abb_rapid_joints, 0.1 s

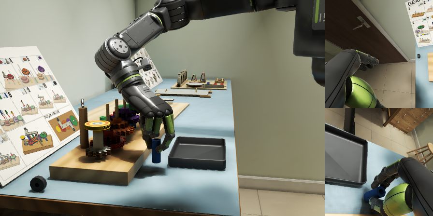R joints 80 44 -104 84 124 -69 -99, 422 -184 876, 0 0 -100, -59 81 0, 13, tips 15 33 124, 24 61 125, 7 61 125, -10 43 56, -22 42 51. L joints 107 5 -62 95 71 -116 81, 424 -45 1273, 0 0 -100, -100 0 0, 96, tips 15 12 123, 21 -106 124, 4 -106 125, -13 -107 122, -28 -104 102. Torso joints 472. Base. Camera 665 493 1108, -35 -91 -20, -93 36 0
T_ROB_R: MoveAbsJ [79.9,43.9,-104.2,84.1,124.2,-69.1,-98.8], vmax, fine, tool0;
T_ROB_R: g_MoveTo 12.7;
T_ROB_R: Set_thumb [15.1,33.3,123.9];
T_ROB_R: Set_index [24.1,60.7,125.3];
T_ROB_R: Set_middle [6.5,61.3,124.6];
T_ROB_R: Set_ring [-10.5,42.7,55.8];
T_ROB_R: Set_little [-22.0,42.2,50.9];
T_ROB_L: MoveAbsJ [107.3,5.3,-62.3,95.2,70.7,-116.1,80.6], vmax, fine, tool0;
T_ROB_L: g_MoveTo 96.0;
T_ROB_L: Set_thumb [15.0,12.0,123.1];
T_ROB_L: Set_index [21.1,-105.6,124.2];
T_ROB_L: Set_middle [4.0,-106.2,125.3];
T_ROB_L: Set_ring [-12.6,-106.9,121.5];
T_ROB_L: Set_little [-28.1,-104.4,102.2];
Set_torso [472.4];
Set_base [0.0,0.0,0.0];

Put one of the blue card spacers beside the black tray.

T_ROB_R: MoveAbsJ [78.6,43.2,-105.0,82.7,124.3,-67.8,-100.6], vmax, fine, tool0;
T_ROB_R: g_MoveTo 0.0;
T_ROB_R: Set_thumb [16.1,41.2,121.9];
T_ROB_R: Set_index [23.1,56.8,124.2];
T_ROB_R: Set_middle [5.5,57.3,123.6];
T_ROB_R: Set_ring [-10.7,42.6,55.9];
T_ROB_R: Set_little [-21.5,41.9,51.4];
